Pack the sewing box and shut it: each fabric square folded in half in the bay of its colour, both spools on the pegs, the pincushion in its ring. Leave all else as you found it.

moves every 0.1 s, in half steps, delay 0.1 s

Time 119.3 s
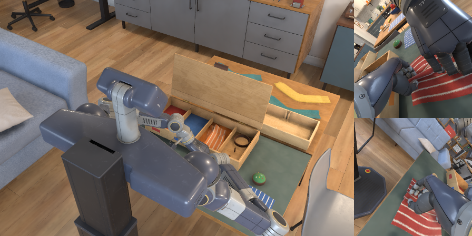C541 R511797480498600500411498546015t516536621i521564624m504568624r487566622l473568609e576754404 L525797509502600498409503541013t516463621i521436624m504433624r488434622l472432610e426740540

R500500500t500503500i500496499m500497500r500497500l500497500 Lt500498500m500503500r500502500l500503500
Rt500503500i499496499m500497500r500497500l500497500 Lt500498500i500503500m500503500r500502500
Rt500503500i499496500m500497500r500497500l500497500 Lr500503500l500502500
Rt500500501i500498500 Lt500502501i500500501l500502500
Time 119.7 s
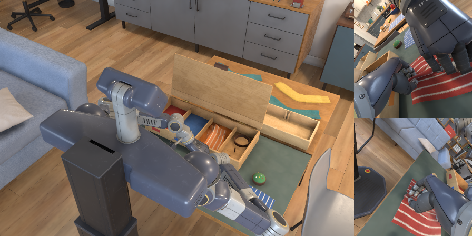C541 R512797480498600500411498546009t516539621i521560623m504565624r487562622l472564609e576754405 L525797509503600498409503541007t516460621i521439624m504435624r488437622l472436610e426740540

Rr500498500l500498500 Lr500503500l500502500
Rt500497501m500498500r500497500l500497500 L499500498t500504502m500501501l500502500
Rt499496501i500501501m500499501 Lt499504502i500498501
Rt499495501 Lt499504501r500501500l500502500
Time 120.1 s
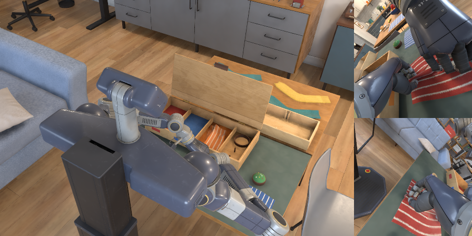C541 R512797480498600500411498546007t516539622i521559624m504563624r487559622l472561609e576754405 L525797509503600498409503541008t516462622i521440624m504437624r488441622l472438610e426740540

Rt499495501i500502501 Lm500501500r500502500
Rt500497501r500499500l500499500 Lt500502501m500501500l500502500
Rt500497501 Lt500502501
Rt500498501 Lt500501501
R499502498t500503500i500498500m500499500 Lt500497499i500502499m500502499
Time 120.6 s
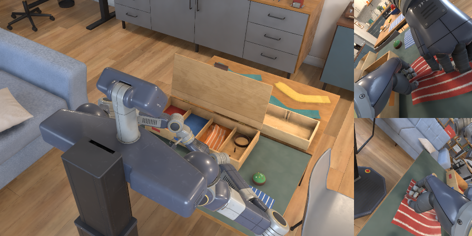C541 R511797480498600501411498546011t515535623i521560625m504562625r487557622l472559609e576754405 L525797509503600498409503541011t515464624i521439625m504438625r488443622l472441610e426740540

Rt501507498i500496499m500498499 Lt501492498i500505499m500504499
Rt501507498i500495499m500497499
Rt501507498r500499500l500499500 L499500498t501493498
R499500498 Lt500496499i500503499m500502500r500502500l500502500
Ri500497499m500498500 Lm500502500
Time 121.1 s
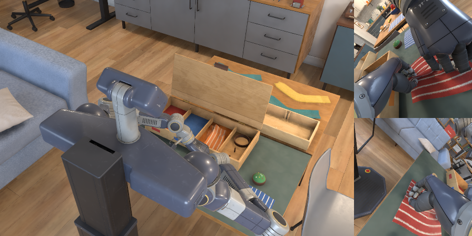C541 R511797480498600500411498546002t516541622i521557624m504560624r487557622l472559609e576754405 L525797509503600498409503541001t516458622i521442624m504441624r488443622l472441610e426740540

Rr500499500l500499500 L499502498i500503499
Rt500502499 Lt500497499m500502500
Rm500499500r500499500 Lt500496499m500502500r500501500
Ll501501500
Li500504499
R499496498 L497496499501500502500m500502499
